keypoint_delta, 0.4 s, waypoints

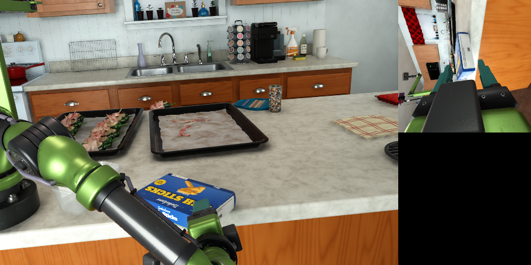R -6 363 557, -4 22 98, 24 95 -20, 62. Camera 1335, -2 32 95, 100 6 0

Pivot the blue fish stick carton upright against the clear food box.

R503511561499496499500497502
